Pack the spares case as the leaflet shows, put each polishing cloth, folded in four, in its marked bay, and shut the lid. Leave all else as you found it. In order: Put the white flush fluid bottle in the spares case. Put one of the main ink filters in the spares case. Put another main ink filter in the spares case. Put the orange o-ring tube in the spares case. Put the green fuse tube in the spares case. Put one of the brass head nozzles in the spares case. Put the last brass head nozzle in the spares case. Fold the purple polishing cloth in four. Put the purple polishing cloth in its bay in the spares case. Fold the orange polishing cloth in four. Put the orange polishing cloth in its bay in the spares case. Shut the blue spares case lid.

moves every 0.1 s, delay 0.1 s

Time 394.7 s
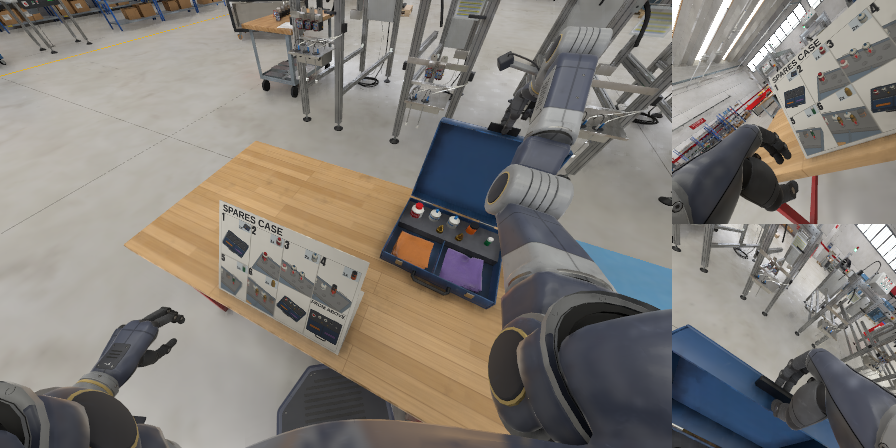C552 R624584403501600500550499586016t515531624i523562625m506562625r490540566l479539560e582568318 L409638280503591542493542410031t515476624i523431625m507430625r490460566l479461559e472628220 E492552

Rt500506498i500497499m500497499r500500499l500500499
Rt501511496i499495498m500494498r500500497l500500498
Rt502516494i499493497m500492496r500500497l501500497
R498498498t501511496r500500497
Rt501513495i499493498m499492497r500500497l501501498
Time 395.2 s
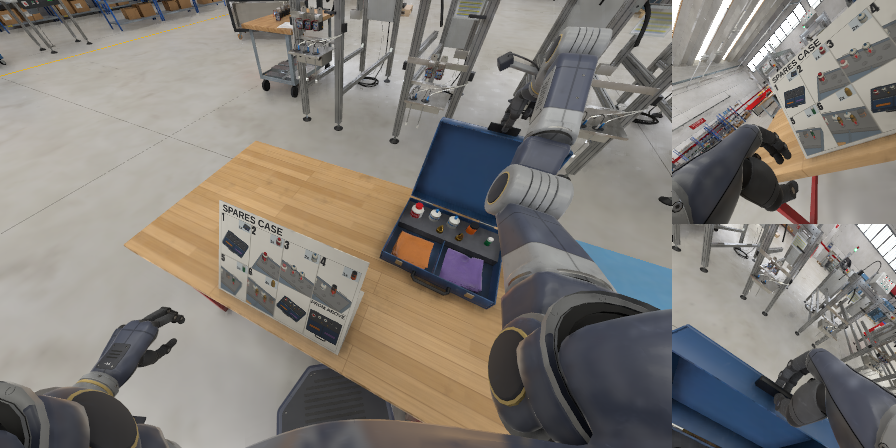C552 R623584403501600500550500586004t516540622i523558624m507558624r490540563l479539557e582568317 L409638280503591542493542410031t515476624i523431625m507430625r490460566l479461559e472628219 E492552

Rt501514495i498492498m499491497l500500498
Ri498491497m499491496r500500497l500500498
Rt502515494m500490496l500500498
Ri499490497r500501497l500501498
Rl500501498
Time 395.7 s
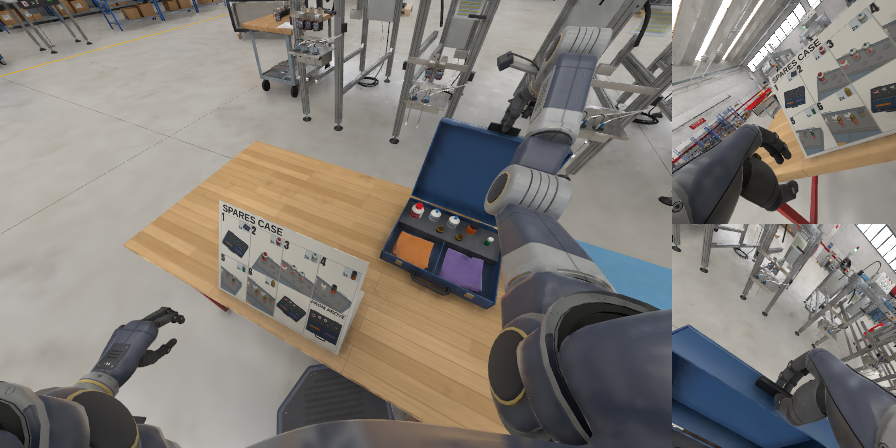C552 R623584403501600500550499586003t515540622i523558624m506558625r490540559l479540553e582568317 L409638280503591542493542410031t515476624i523431625m507430625r490460566l479461559e472628219 E492552

hold
Rr499501499l500501499
R497498497501500500500
R496497495502500500500
R495497494502500499500r500501499l500501499
R495497494
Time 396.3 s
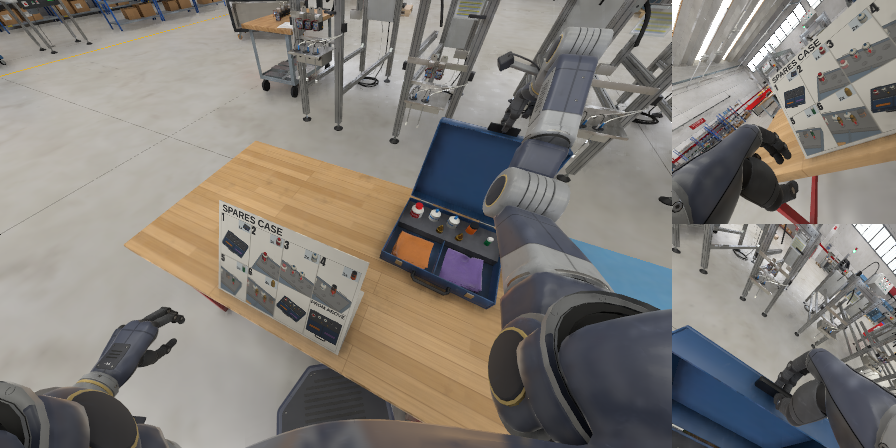C552 R623583403501600502550498586003t516540622i524557625m507557625r490542557l478541551e582570317 L409638280503591542493542410031t515476624i523431625m507430625r490460566l479461559e471628219 E492552

R495497494501500499500
R495497494
R495497494501500500500
R495498494501500500500
R495498494501500499500
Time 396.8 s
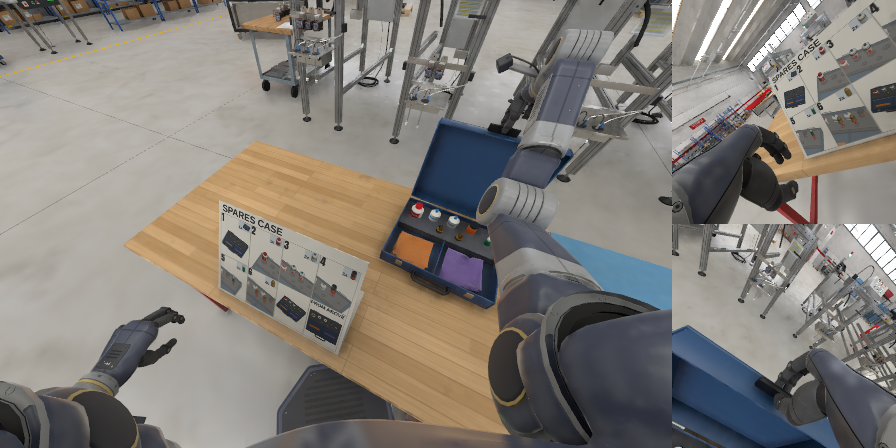C552 R621583400502600504551496586003t516539622i524557625m507557625r490542556l478542551e581575317 L409638280503591542493542410031t515476624i523431625m507430625r490460566l479461559e471628220 E492552

R495498494501500499500
R495498494
R495498493501500500500
R495498492
R494498493501500499500
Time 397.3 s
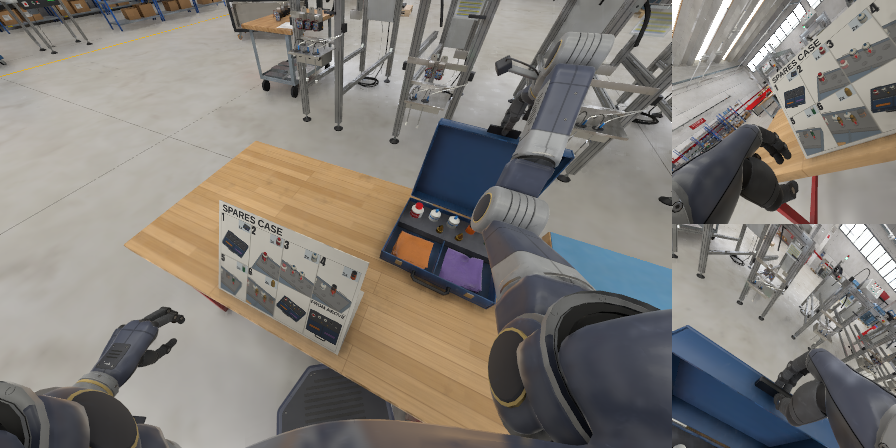C552 R620582398503600506551493586003t516539622i524557625m507557625r490542556l478542551e580580316 L409638280503591542493542410031t515476624i523431625m507430625r490460566l479461559e471628220 E492552

R494498493501500499500
R494499493
R494499494501500500500
R494499494501500499500
R494499494501500499500
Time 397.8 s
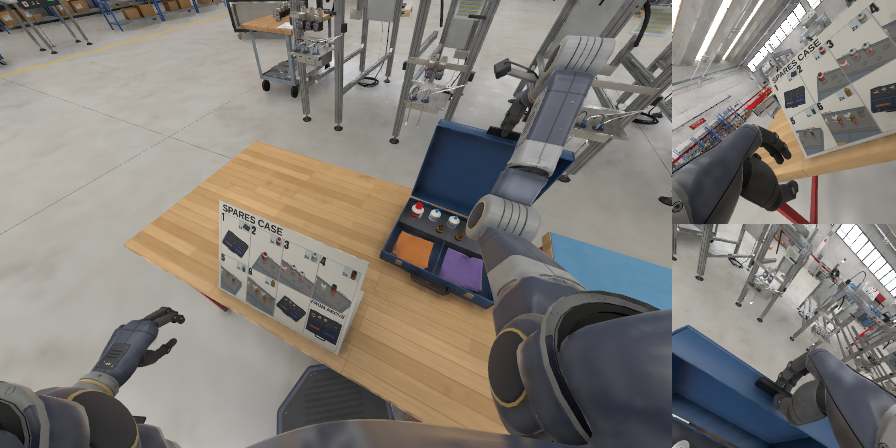C552 R618582394505600508551491586003t516539622i524557625m507557625r490542556l478542551e579584315 L409638280503591542493542410031t515476624i523431625m507430625r490460566l479461559e471628220 E492552

R494499495
R495499495501500500500
R495499495
hold
R497500499
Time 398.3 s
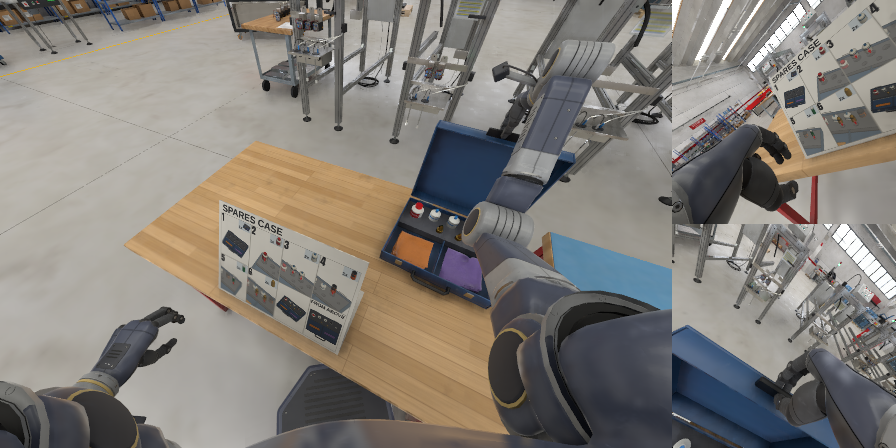C552 R616582392506599510551489585003t515539622i523557625m507557625r490542556l478542551e578587314 L409638280503591542493542410031t515476624i523431625m507430625r490460566l479461559e471628220 E492552

hold
hold
R495500496501499499500
R492500492
R490500487502499498500
R487500484503499498500
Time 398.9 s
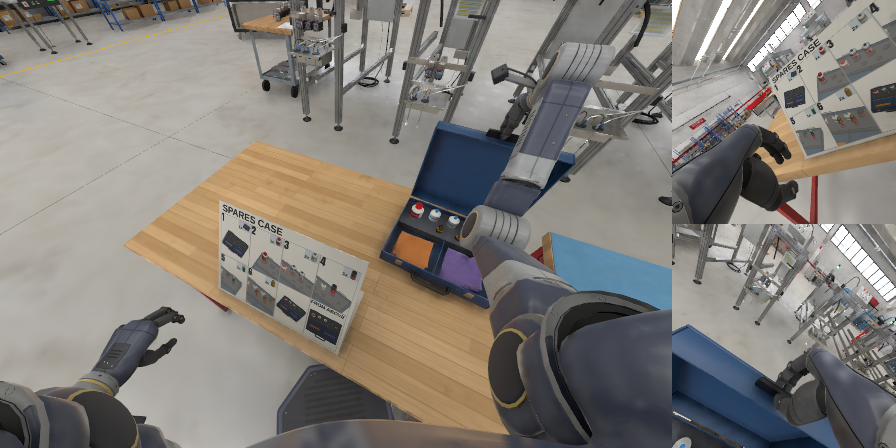C552 R615582390507599511550487585003t515539622i523557625m507557625r490542556l478542551e578589313 L409638280503591542493542410031t515476624i523431625m507430625r490460566l479461559e471628220 E492552

R487501483503500498500
R487502483502500498500
R487502483503499498500
R488503483504499498500
R488503483504500498500t503516493m499490495r500501500
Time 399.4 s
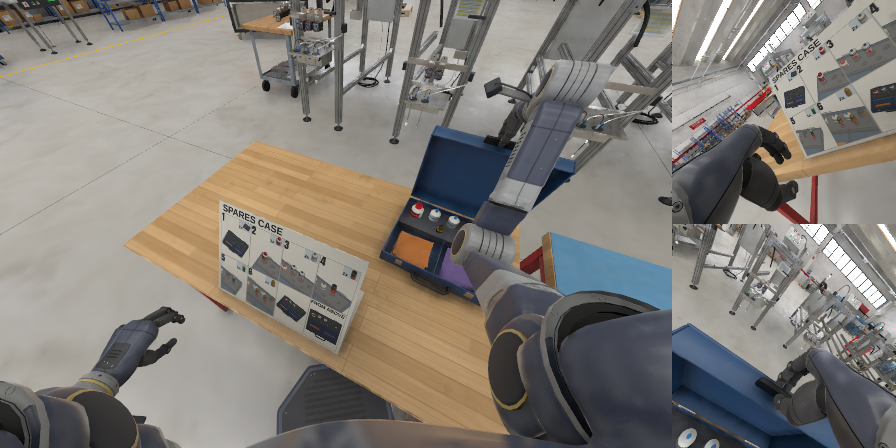C552 R610582382511598518549479584003t515539623i523557625m507557625r490542556l478542551e575599309 L409638280503591542493542410031t515476624i523431625m507430625r490460566l479461559e471628220 E492552

R489503483504500497500
R489503484505499497500
R488502484505499497500
R488502484505500497500
R488503483506500497500
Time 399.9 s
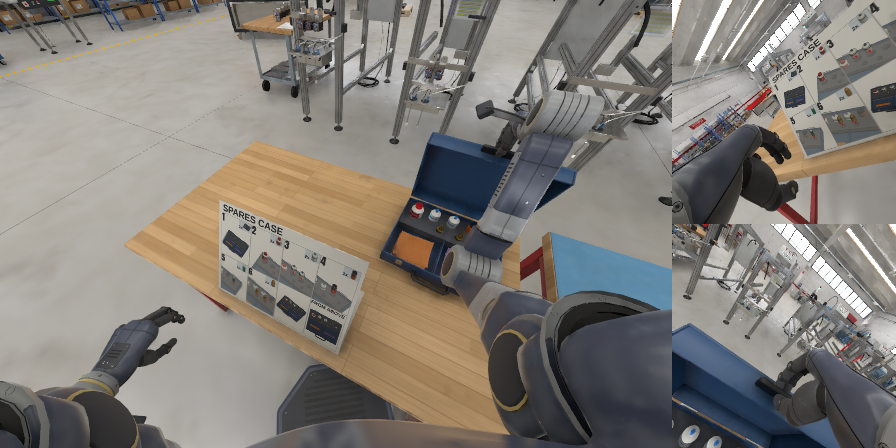C552 R605583373516595527547468582003t516539623i523556625m507556624r490543556l478542551e571609302 L409638280503591542493542410031t515476624i523431625m507430625r490460566l479461559e471628220 E492552

R487504482506500497500
R486505482505500496500
R487505483505500496500
R488505485506499497500
R490505487505499497500
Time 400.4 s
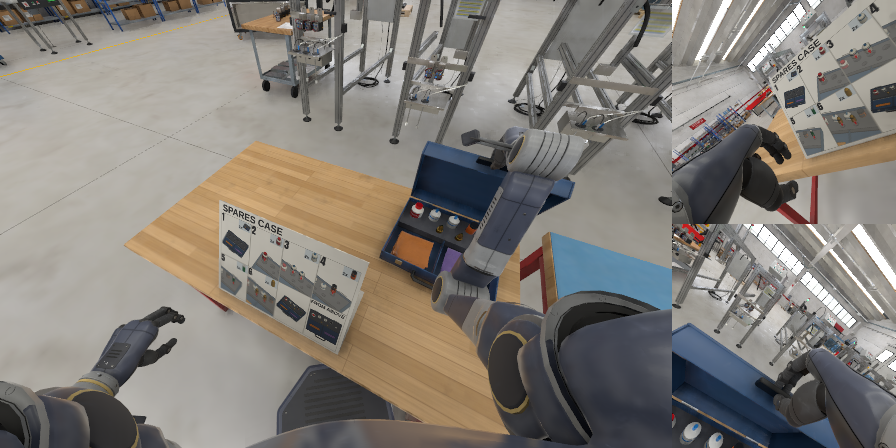C552 R600586364523590537545457578003t516538623i523556625m507556624r490543556l478542551e566619291 L409638280503591542493542410031t515476624i523431625m507430625r490460566l479461559e471628220 E492552

R491504489504500498500
R492504491503500498500
R493503493503499498500
R495502495t504518493i499493497m498492496
R496501496501500499500
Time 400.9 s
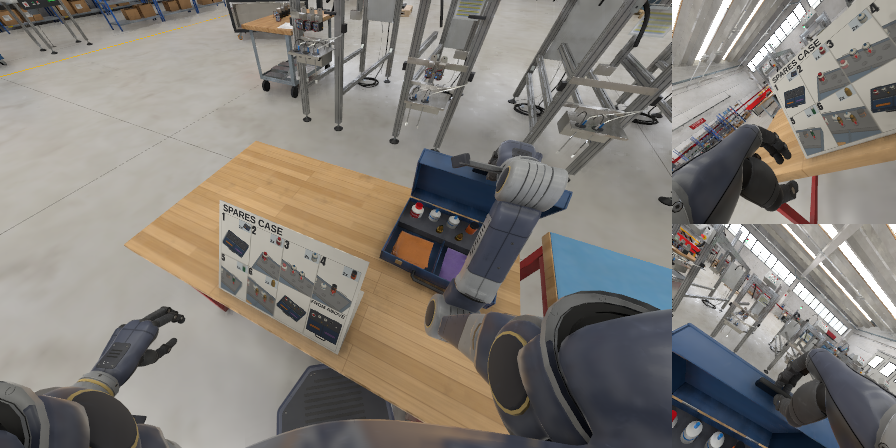C552 R597589359526586544543449574003t515538623i523556625m507556624r490543556l478542551e562626282 L409638280503591542493542410031t515476624i523431625m507430625r490460566l479461559e472628220 E492552

hold
hold
R498499499
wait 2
R499499501 B499501500
R499499503 B498502499
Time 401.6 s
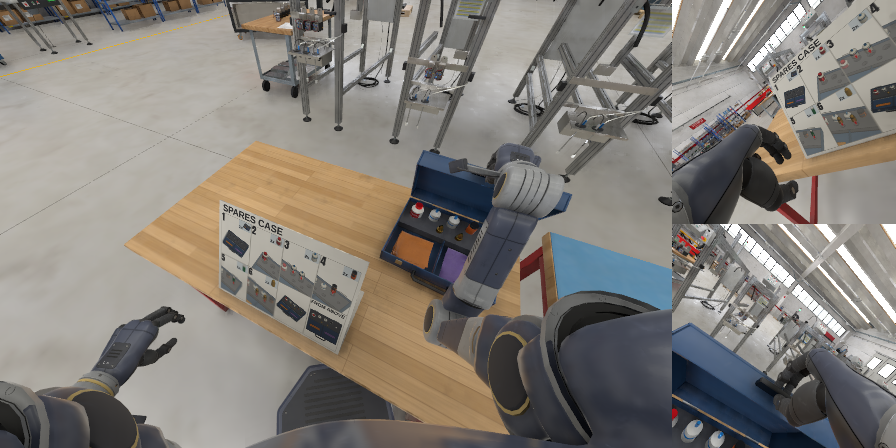C552 R596589358527585544543448574003t516538623i524556624m505556624r490543556l478542551e562627280 L409638280503591542493542410031t515476624i523431625m507430625r490460566l479461559e472628220 E492552

R499499505 B497503498
R500499507501499500500 B495504498
R500499509 B494505498
R501499510 B493506497
R501499512500499500500 B492507497
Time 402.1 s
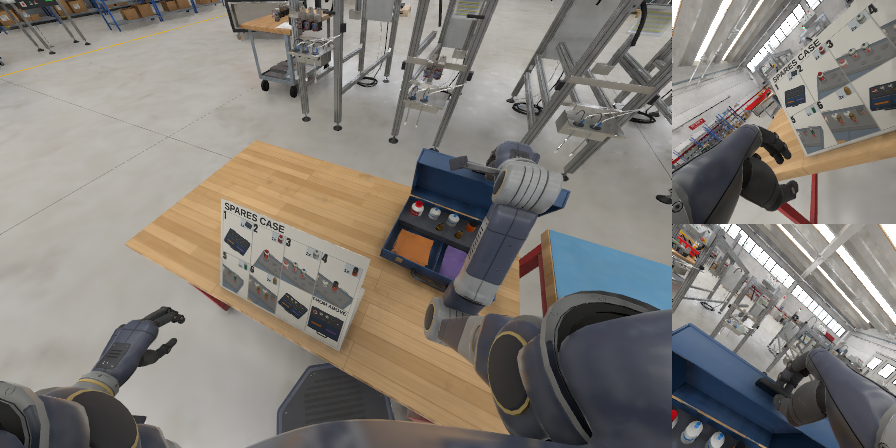C552 R597589361527585545542448574003t515538623i524556624m505556624r490543556l478542551e562626281 L409638280503591542493542410031t515476624i523431625m507430625r490460566l479461559e472628220 E492552

R501499514 B490507496
R501499515500499500500 B489508496
R502499515 B489509496
R502499516500499500500 B489510495
R501499517 B488510495
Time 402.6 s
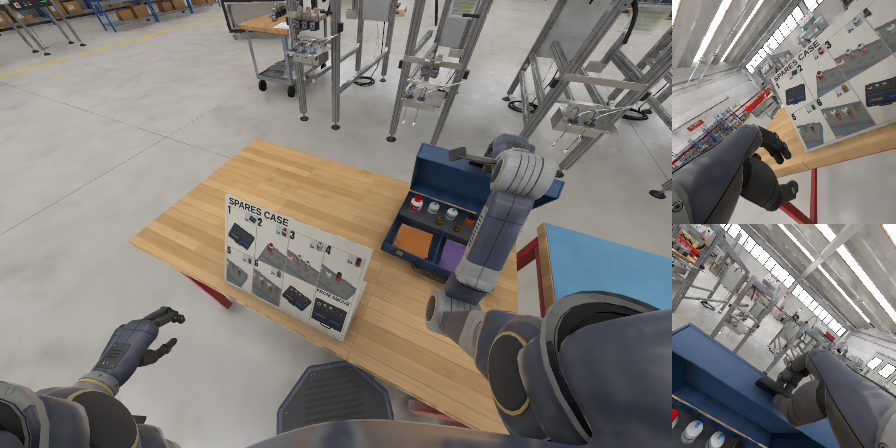C552 R599589368526585545541448575003t516538623i524556624m505556624r490543556l478542551e563624285 L409638280503591542493542410031t515476624i523431625m507430625r490460566l479461559e471628220 E492552

R502499517501499500500 B488510495
R502499517501498500500 B488510495
R502499517t503518493m500493497 B488510495
R502499517500499500500e506495507 B488510495
R501499516 B488510495
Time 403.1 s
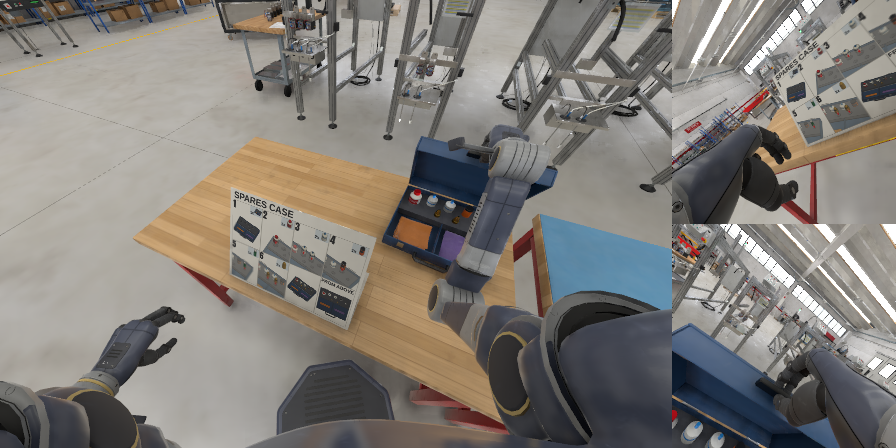C552 R600589378525585546540448576003t515538623i524556624m505556624r490543556l478542551e565621290 L409638280503591542493542410031t515476624i523431625m507430625r490460566l479461559e472628220 E492552

R501499515500499500500 B489509495
R501500514 B489508496
R502500513501499500500 B490508496
R501499512 B491507496
R501499510500499500500 B493506497
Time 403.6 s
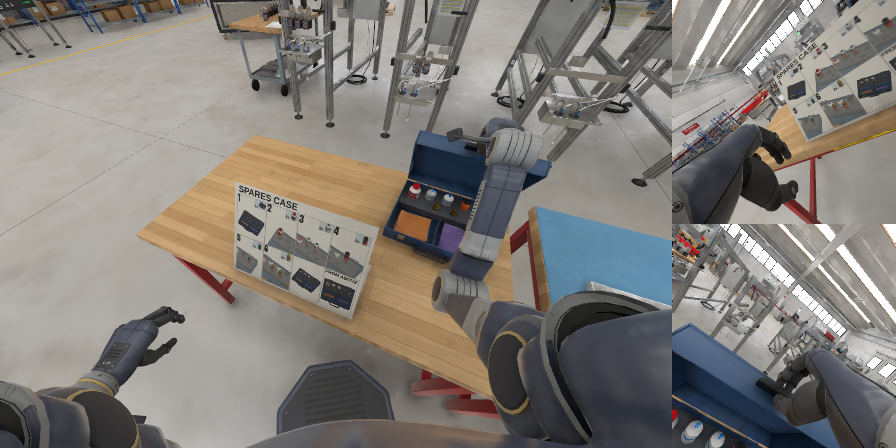C552 R602589386524585546538448576003t515539623i524556624m505557624r490543556l478542551e567618294 L409638280503591542493542410031t515476624i523431625m507430625r490460566l479461559e472628220 E492552

R501499508 B494505498
R501500507 B495505498
R500500505 B496504498
R499500503 B497502499
hold
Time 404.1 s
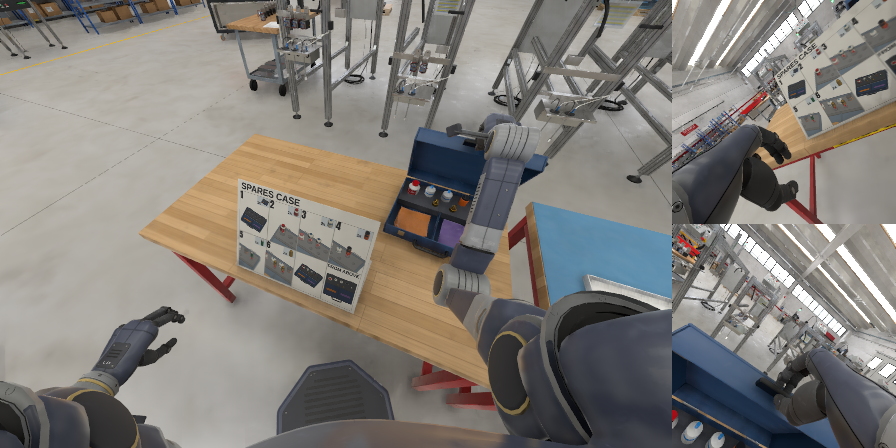C552 R602589391524585546538448577003t515539623i524557624m505557624r490543556l478542551e568616296 L409638280503591542493542410031t515476624i523431625m507430625r490460566l479461559e472628220 E492552

hold
hold
hold
R499500497501500500500
R498502495
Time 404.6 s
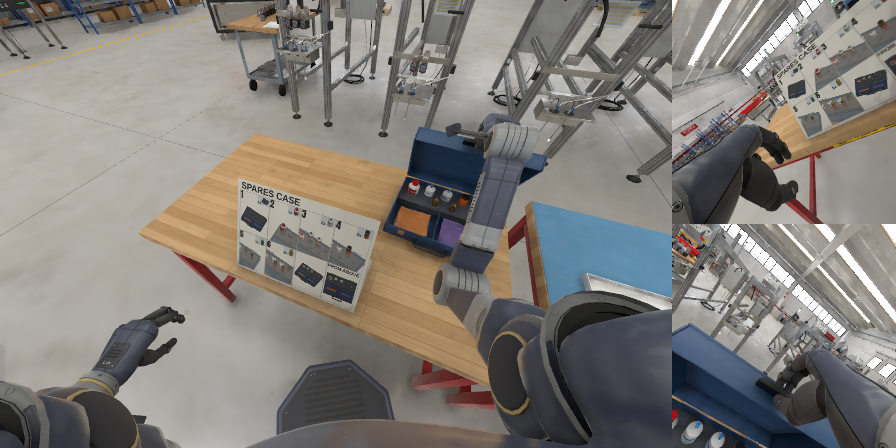C552 R602589391524585546538448577003t515539623i524556624m505557624r490543556l478542551e567616296 L409638280503591542493542410031t515476624i523431625m507430625r490460566l479461559e472628220 E492552

R496504492502500499500
R494506489503500498500
R493507487504500498500
R493507486505500498500
R494507487505500498500
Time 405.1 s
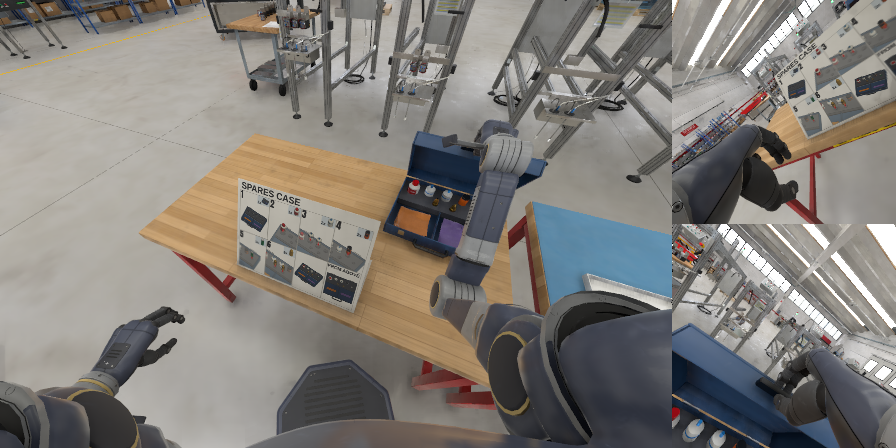C552 R600591387526582551536443574003t515539623i524557624m505557624r490543556l478542551e565620290 L409638280503591542493542410031t515476624i523431625m507430625r490460566l479461559e472628220 E492552

R494508488504500498500
R494509487504500498500
R494509486504500498500
R494509487504500498500i498492497
R495509489505501498500
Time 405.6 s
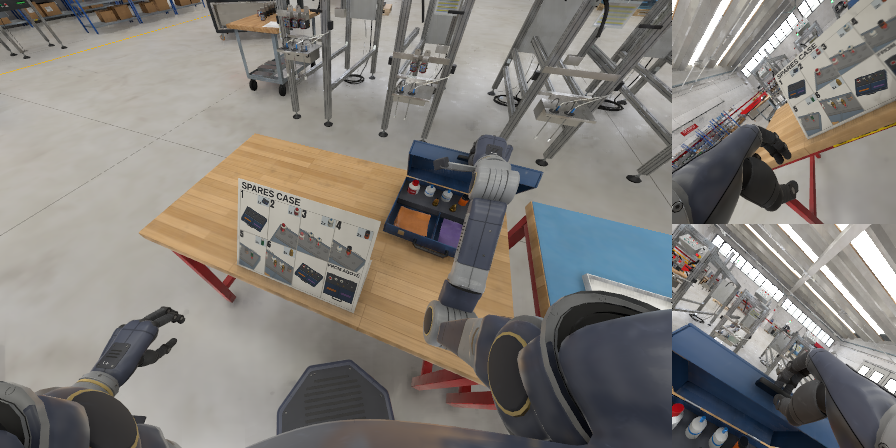C552 R597596381529577557534436569003t516539623i524557624m505557624r490543556l478542551e561627278 L409638280503591542493542410031t515476624i523431625m507430625r490460566l479461559e472628220 E492552

R495509490504501498500
R495509491503500498500
R496507492503500498500
R496506493503500499500t502514495i499494498m500494498
R497505495t501505498i500498499m500498499
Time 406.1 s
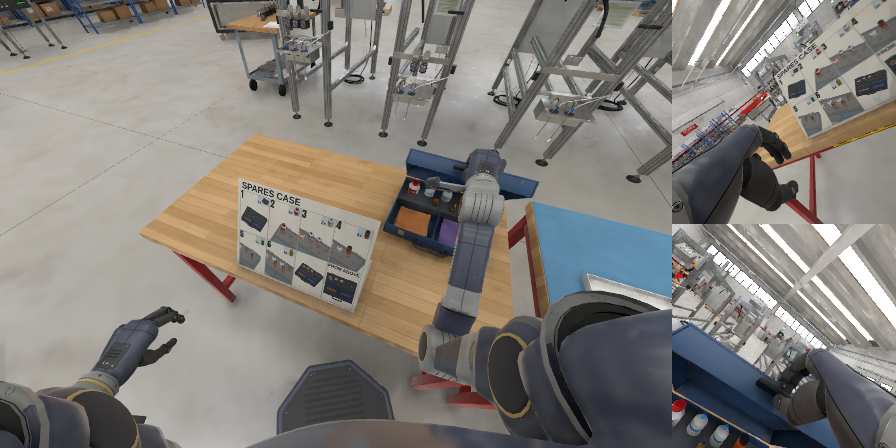C552 R595601376532571563531430564003t515539623i523557624m505557624r490543556l478542551e557631267 L409638280503591542493542410031t515476624i523431625m507430625r490460566l479461559e472628220 E492552

R499503497501500500500t500499500i500501500m500501500
R500502498501500500500t500498500i500502500m500502500
Rt501500500i500501500m500501500
Rt500499500i500502500m500502500
R500499499501500499500t500496500i500504500m500505500
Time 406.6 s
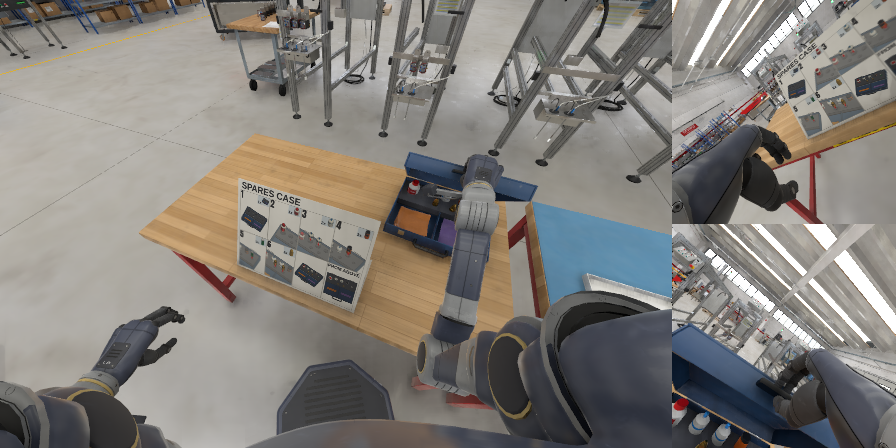C552 R594602374532569564531428562007t515536623i523558624m505558625r490543556l478542551e556632264 L409638280503591542493542410031t515476624i523431625m507430625r490460566l479461559e472628220 E492552

R500499498t500484501i500514501m500513501r500500503l500499501
R500501497t500490501i500506501m501505501r500498506l501497503
R499502496t500484500i500510500m501509500r500499504l500498504
R498503495t500479499i500515500m501514500r500498505l501499506
R497505494t500477498i500515500m500516500r500499504
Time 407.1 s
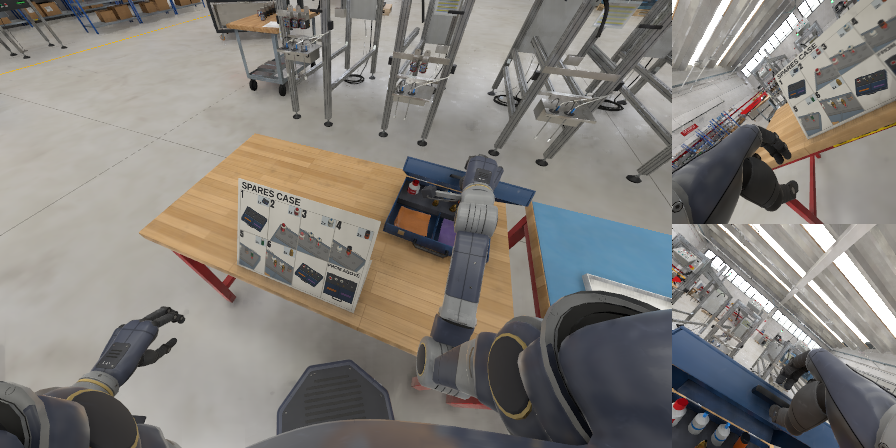C552 R594603374533569565530427561032t515522624i523569625m506568626r490542561l478540554e556632262 L409638280503591542493542410031t515476624i523431625m507430625r490460566l479461559e472628220 E492552

R498506494t500483498i500510500r500498503l501499504
R499503496501500500500r500500502l500500502
Rt501499500r500500502
Rt500504501l500500501
Rt500507501
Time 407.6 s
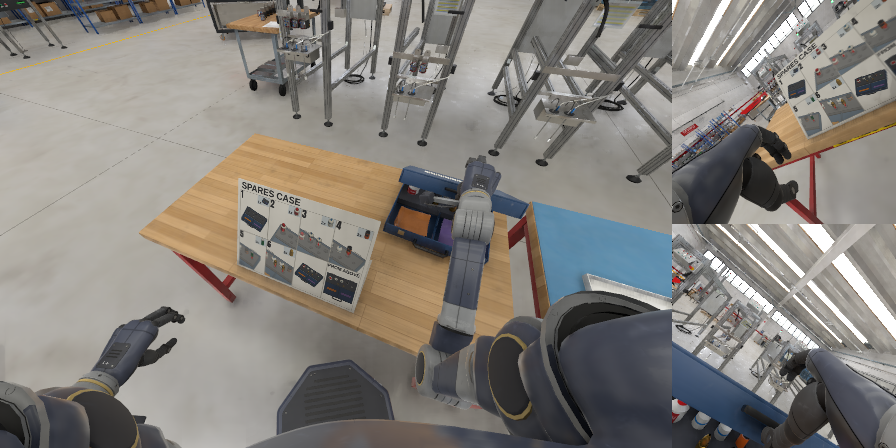C552 R593605372533568566530427561073t515497622i523584625m506584625r490540565l478539559e554633259 L409638280503591542493542410031t515476624i523431625m507430625r490460566l479461559e472628220 E492552

Rt500508501
Rt500509500
Rt500508500
Rt500508500
hold
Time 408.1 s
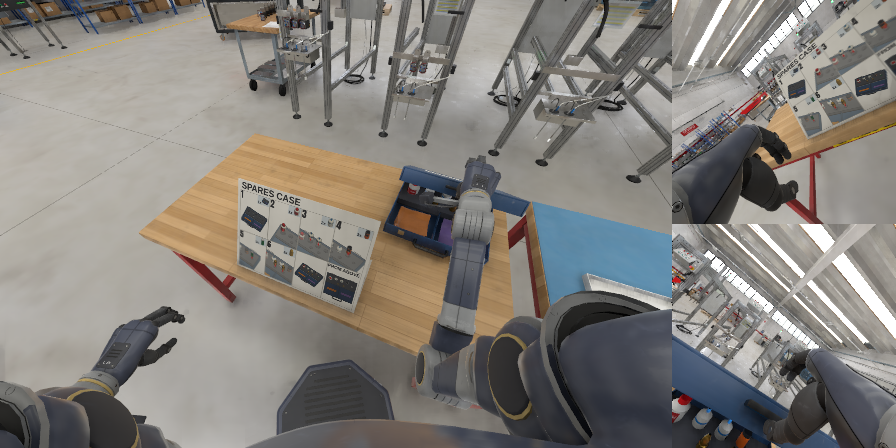C552 R593605372533568565530427561064t515506623i523584625m506584625r490540566l479539560e554633259 L409638280503591542493542410031t515476624i523431625m507430625r490460566l479461559e472628220 E492552

R500500500t500506500
R501501500t500506501
R501502501t500506501
R501504500
R500505499t500505500
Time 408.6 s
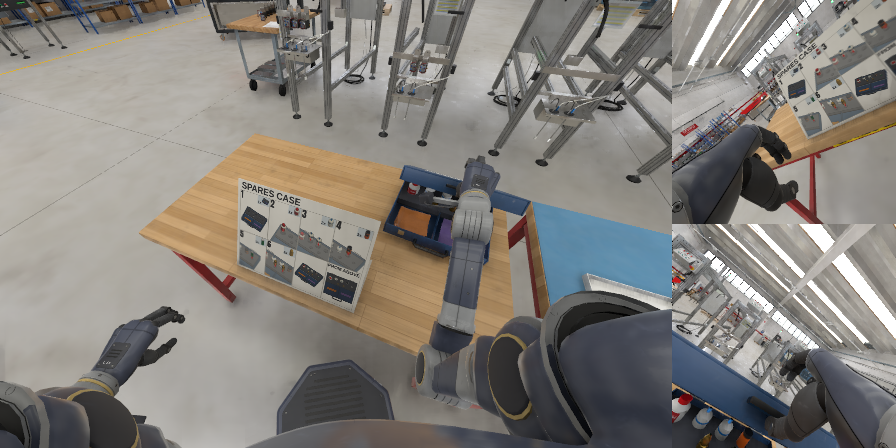C552 R593606373533568565530427561060t515509624i523584625m506584625r490540566l479539560e555633259 L409638280503591542493542410031t515476624i523431625m507430625r490460566l479461559e472628220 E492552

R499506497
R498507495
R498509494
R497510493t500501500
R497512493t499500500
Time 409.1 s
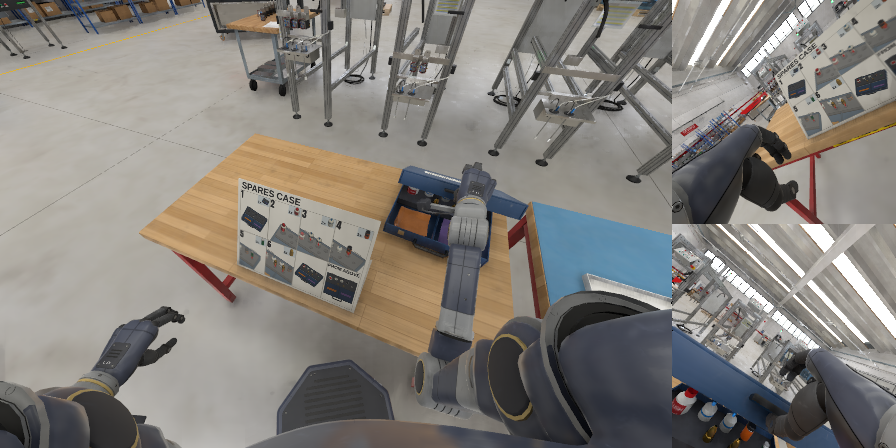C552 R592610370533568565530427561057t515512624i523584625m506584625r490540566l479539560e553633255 L409638280503591542493542410031t515476624i523431625m507430625r490460566l479461559e472628220 E492552

R497513494
R498513494t500499500
R498513494
R498514495
R498514495
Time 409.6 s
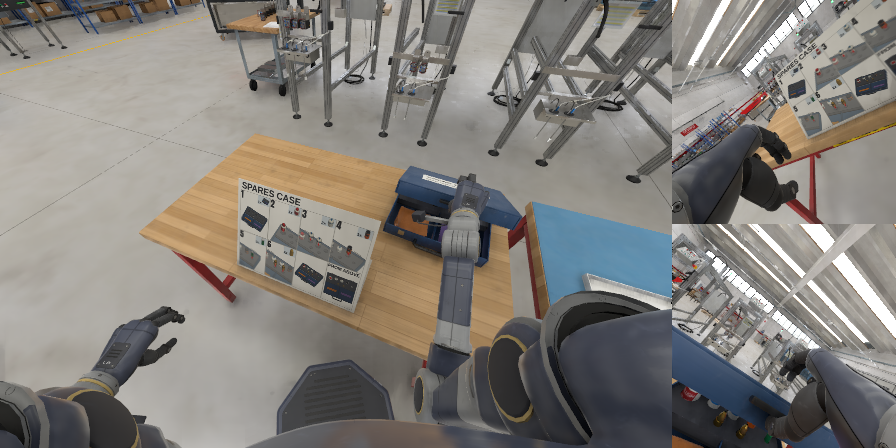C552 R591617367533568565530427561060t515509624i523584625m506584625r490540566l479539560e552633249 L409638280503591542493542410031t515476624i523431625m507430625r490460566l479461559e472628220 E492552

R499513494
R500511495
R500509497t500502501
R500505498
hold
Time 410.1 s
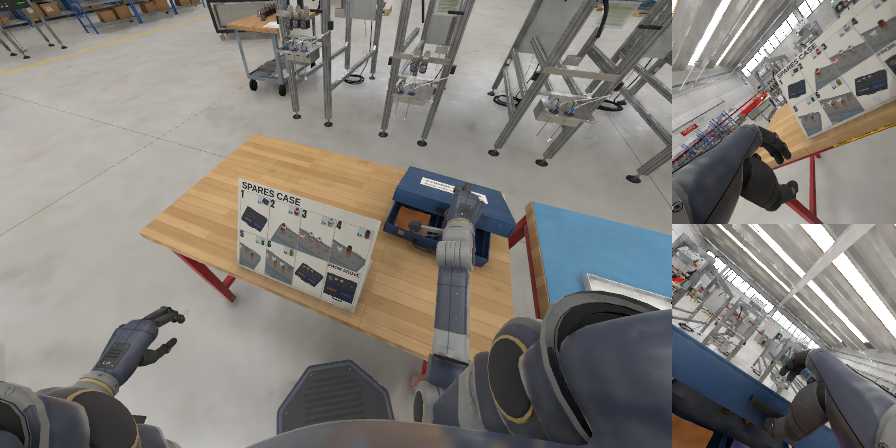C552 R590623365533568565530427561061t515508624i523584625m506584625r490540566l479539560e550633243 L409638280503591542493542410031t515476624i523431625m507430625r490460566l479461559e472628220 E492552

Rt500503500
hold
Rt500504500
R501500500
R501502500
R500503499
R499504498
R499505497
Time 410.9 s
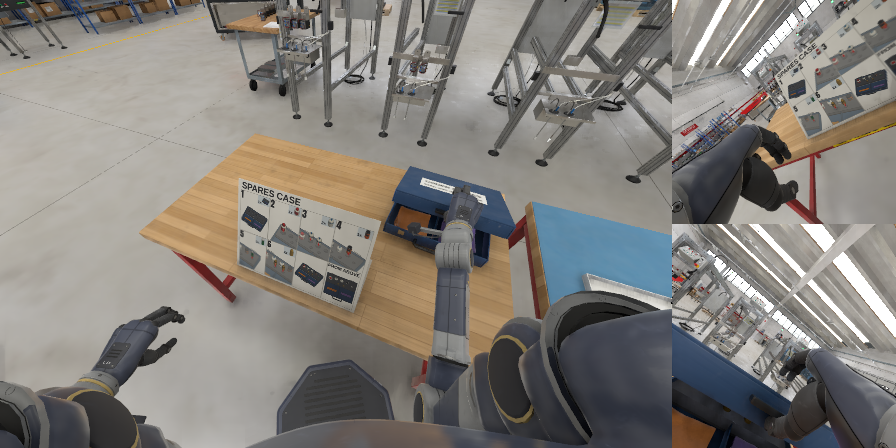C552 R590624364533568565530427561060t515509625i523584625m506584625r490540566l479539560e550633242 L409638280503591542493542410031t515476624i523431625m507430625r490460566l479461559e472628220 E492552

R498506496
R498508495
R499510496t500502499
R499510497
R499511497
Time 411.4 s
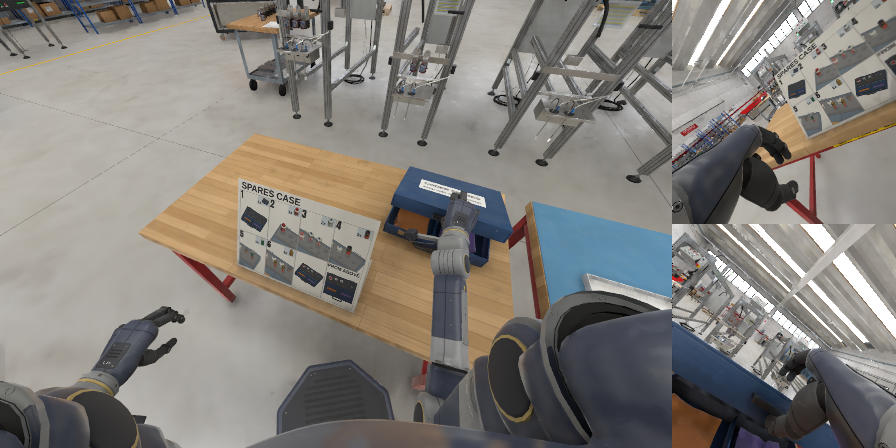C552 R588629363533568566530427561059t515511625i523584625m506584625r490540566l479539560e549632239 L409638280503591542493542410031t515476624i523431625m507430625r490460566l479461559e472628220 E492552

R499511497t500501500
R499511497
R499511497
R499510497
R499509498
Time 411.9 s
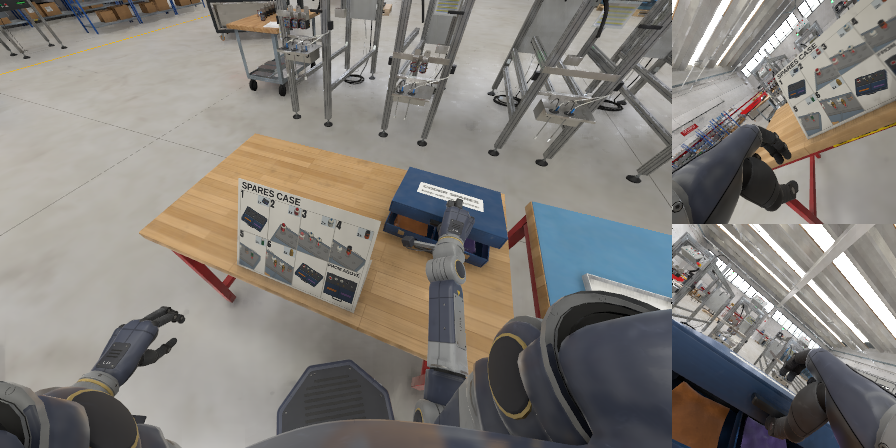C552 R588635361533568565530427561060t515510624i523584625m506584625r490540566l479539560e548632236 L409638280503591542493542410031t515476624i523431625m507430625r490460566l479461559e472628220 E492552

R499509498t500501501
R500509498
R500508498
R499508498
R499508499t500503500
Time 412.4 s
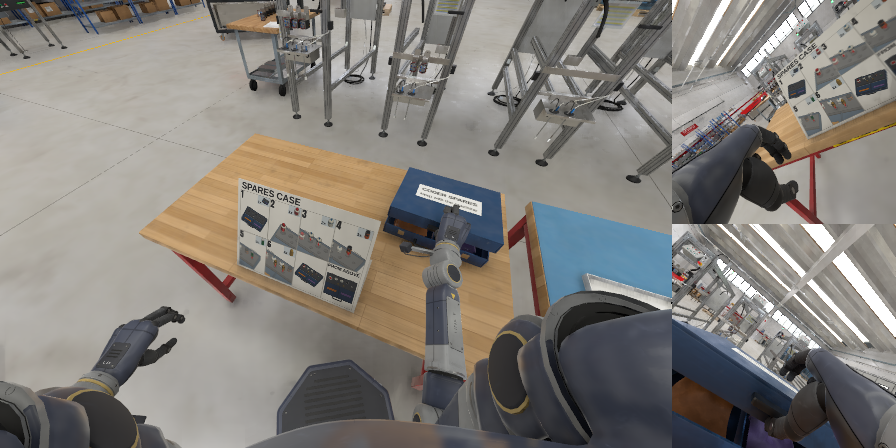C552 R587640360533568565530427561061t515508625i523584625m506584625r490540566l479539560e547632235 L409638280503591542493542410031t515476624i523431625m507430625r490460566l479461559e472628220 E492552

R499507499
R500507499
R500506499t501503500
R500505499
R500505499t501504500
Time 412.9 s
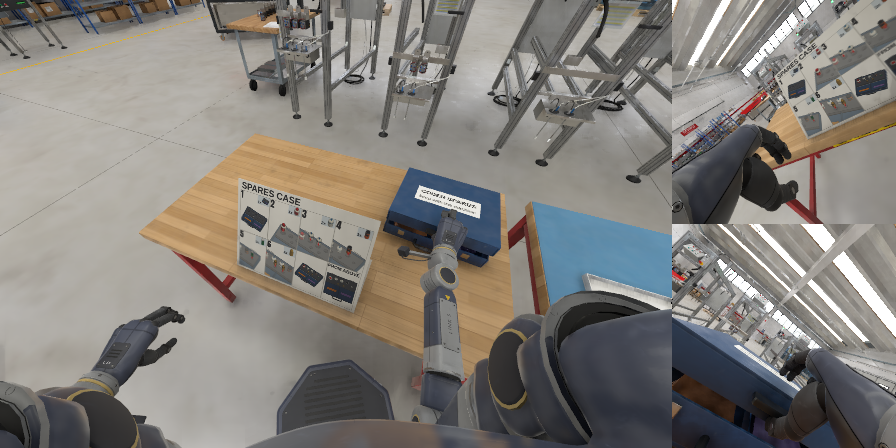C552 R587644360533568565530427561061t515509625i523584625m506584625r490540566l479539560e546631234 L409638280503591542493542410031t515476624i523431625m507430625r490460566l479461559e472628220 E492552

R500505500
R500504500
R500503500
R501503500
R501503500
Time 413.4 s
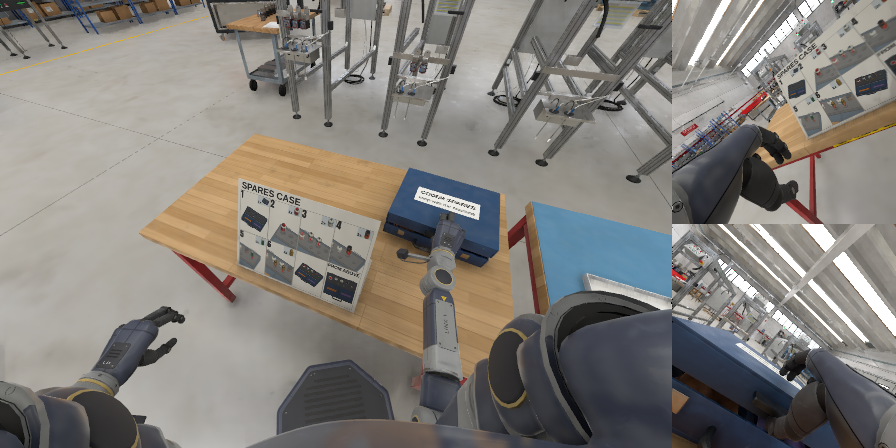C552 R587647360533568565530427561060t515509624i523584625m506584625r490540566l479539560e546631234 L409638280503591542493542410031t515476624i523431625m507430625r490460566l479461559e472628220 E492552

R501502500500500500500
R501502500
R501501500t501504500
R501501500
R501501500
